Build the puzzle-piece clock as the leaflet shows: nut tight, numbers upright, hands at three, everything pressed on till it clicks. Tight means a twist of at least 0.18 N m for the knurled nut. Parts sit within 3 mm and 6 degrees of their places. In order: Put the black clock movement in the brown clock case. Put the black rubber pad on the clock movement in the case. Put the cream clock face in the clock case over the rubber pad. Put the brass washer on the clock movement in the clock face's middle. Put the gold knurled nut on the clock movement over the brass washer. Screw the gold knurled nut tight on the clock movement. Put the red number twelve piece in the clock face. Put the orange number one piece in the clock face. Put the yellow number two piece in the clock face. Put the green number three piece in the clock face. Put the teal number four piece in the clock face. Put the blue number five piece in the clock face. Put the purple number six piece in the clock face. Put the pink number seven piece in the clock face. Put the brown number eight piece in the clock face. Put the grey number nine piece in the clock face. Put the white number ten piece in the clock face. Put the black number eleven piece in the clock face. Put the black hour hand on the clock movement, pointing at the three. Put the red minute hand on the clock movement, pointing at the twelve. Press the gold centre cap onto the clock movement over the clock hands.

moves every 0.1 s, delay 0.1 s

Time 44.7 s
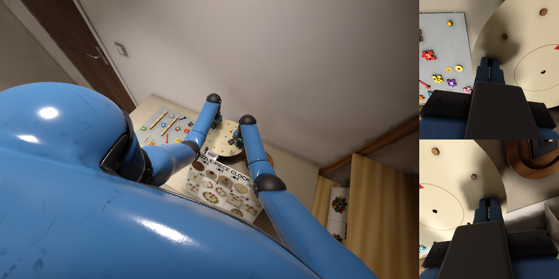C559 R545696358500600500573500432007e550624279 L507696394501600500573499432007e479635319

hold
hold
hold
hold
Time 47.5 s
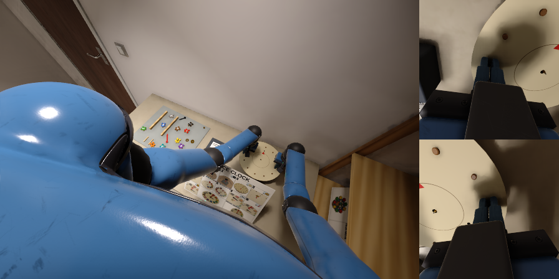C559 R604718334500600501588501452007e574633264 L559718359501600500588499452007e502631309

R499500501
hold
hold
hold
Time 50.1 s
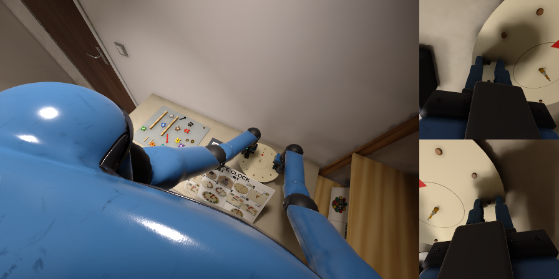C559 R605720334501600501588500452024e574632265 L559721359502600501587499451024e504629310

R527478501500490501500 L499459499
R533488502499488501500 L499454500
R531496503499489500500 L499453500
R522499502500492500500 L498454501
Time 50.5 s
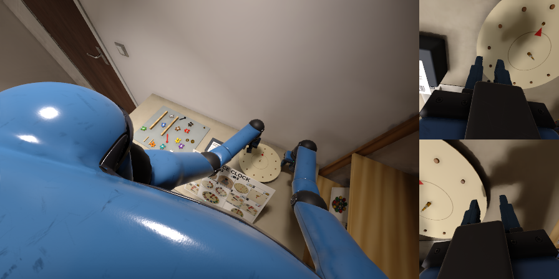C559 R617713335500600500594500466037e580629267 L559702359502600501587499451024e499635306

R513500501500496500500 L491461500500498500500
L478472498500496500500
L464483496499495501500
L454492494499494501500
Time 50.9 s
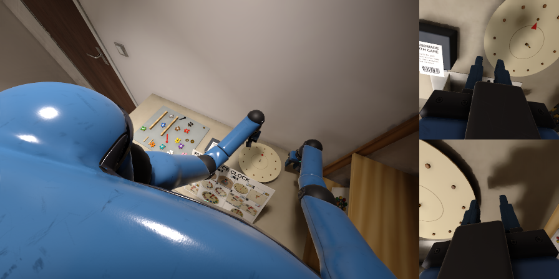C559 R622713335499600500596500471037e584624270 L552687359502600501589499454024e494637303

L448498494500493501500
L446501496500493501500
L446502498500493501500
L446501499499492501500
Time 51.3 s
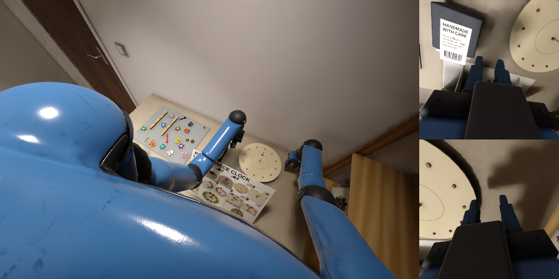C559 R622713335500600500596500471037e585624271 L529686357501600501593499464024e481644296

L446500499499492500505
R500499500 L446500498500493500500
L447500497500493501500
L448499497500492501500
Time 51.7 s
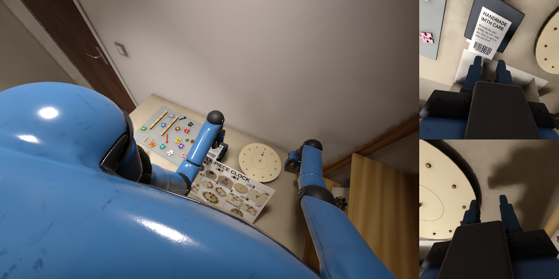C559 R622713335500600500596500471037e585624270 L506686356502600501597498474029e470648288

L448500498500492501497
L447501498500493501500
L447501497500493501500
L447501497500493501507
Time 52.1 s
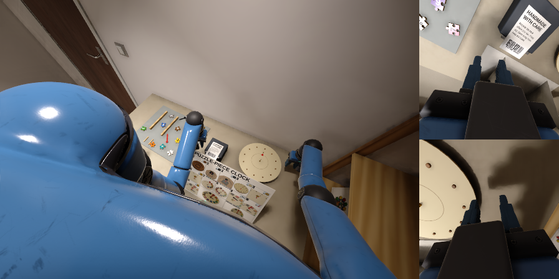C559 R622713335500600500596500471037e585624271 L483686355502600501599498486029e463650281

L447501496500492501500
L448501494499492501500
L449500489499493502500
L450500483500493502500
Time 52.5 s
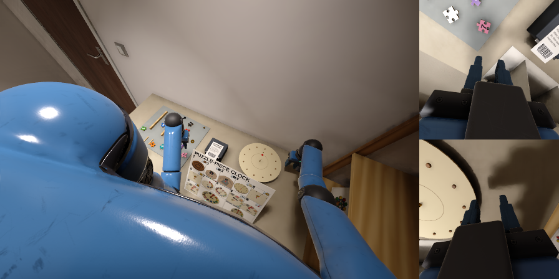C559 R622713335500600500596500471037e585624271 L460686353501600500600499497026e461650277

L451500478500493501500
L452499475500493501500
L454499473500493501500
L455500473500493501500
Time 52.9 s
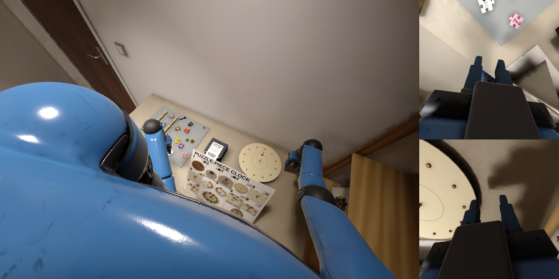C559 R622713335500600500596500471037e585624271 L438686343501600501600499508026e461650270

L463501478499495501500
L475501486499496501500
R500500500 L486501493
hold
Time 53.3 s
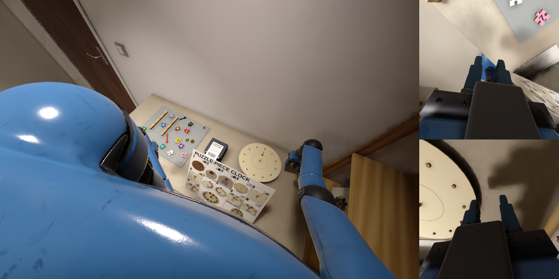C559 R622713335500600500596500471037e585624271 L425686335501600500599499515026e463650268

hold
L500499500
hold
B500502501
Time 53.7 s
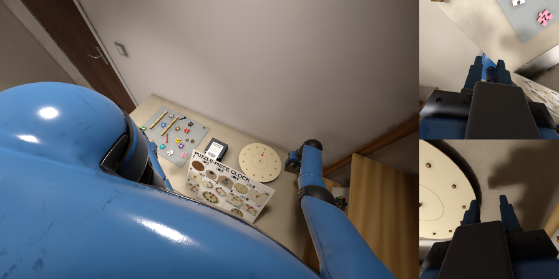C559 R622713335500600500596500471037e585624270 L424686335500600500599500515026e463650268

B501507506
B501516513
B501524521
B502532527
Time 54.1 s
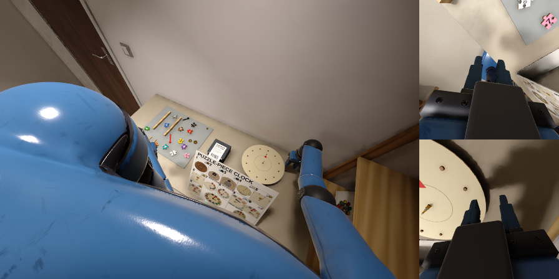C559 R621713335499600500596501471037e584625270 L423685335499600500599500515026e462650269

B503539532
B502545537
B502550542
B502554546
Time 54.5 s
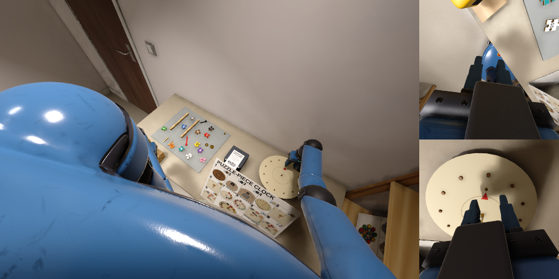C559 R622713335500600500596500471037e587624267 L424686334500600500599500515026e465650267

B502557549
B502558549
B503560550
B502560550
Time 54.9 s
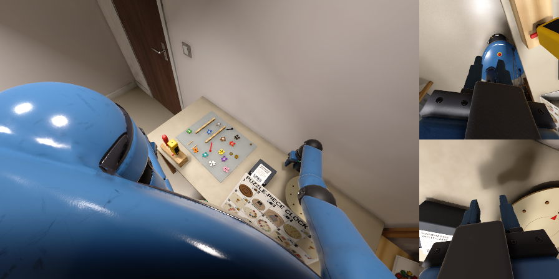C559 R622713335500600500596500471037e588624267 L424686335500600500599500515026e466650267

B502557549
B502554546
B503550542
B502545538
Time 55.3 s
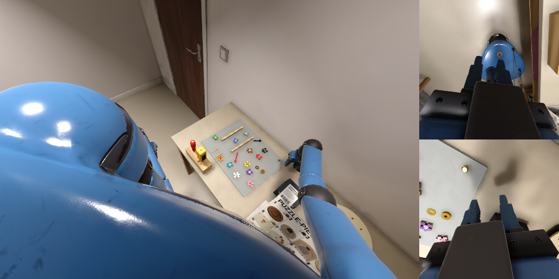C559 R622713334500600500596500471037e588624267 L424686334500600500599500515026e466650266

B502539534
B502533528
B502525521
B501517515
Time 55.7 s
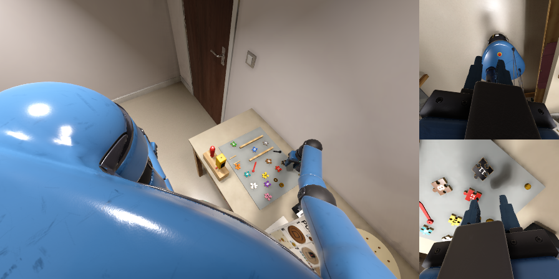C559 R622713334500600500596500471037e587624268 L424686334500600500599500515026e465650267

B501509508
hold
hold
hold
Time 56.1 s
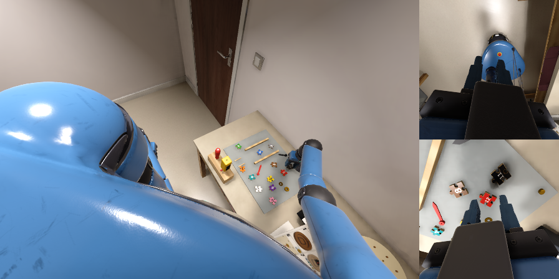C559 R622713335500600500596500471037e585624270 L424686334500600500599500515026e463650268

hold
hold
hold
hold
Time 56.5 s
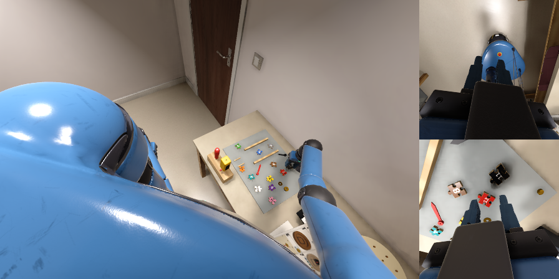C559 R622713335500600500596500471037e585624270 L424686335500600500599500515026e463650268

hold
hold
R497502495500498500500
R492504489500496500500
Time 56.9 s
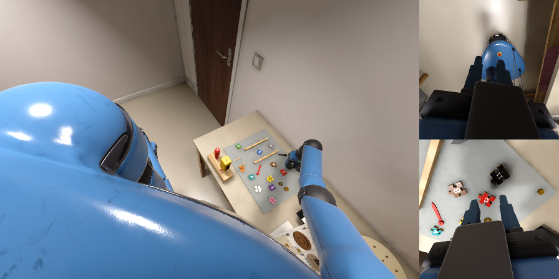C559 R622713335500600500596500471037e584625271 L424686335500600500599500515026e462650268

R486508479500492500500
R482510470500489500500
R479512466500488500500
R480512468500488500500
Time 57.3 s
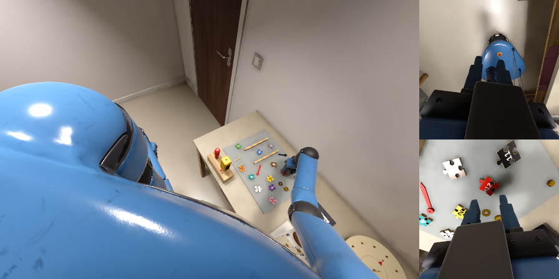C559 R615717324500600500599500484037e578635259 L424686334500600500599500515026e463650268

R484510476500491500500
R490506486500494500500
R496503494
R499501499
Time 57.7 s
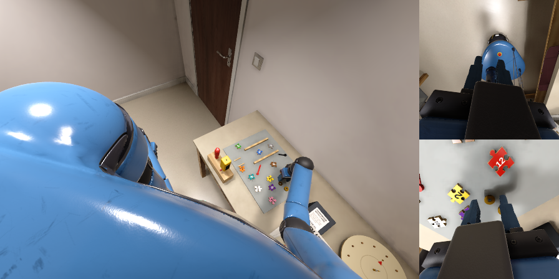C559 R609720315500600500600500497037e571642248 L424686335500600500599500515026e463650269

hold
hold
R499504494
R499509490
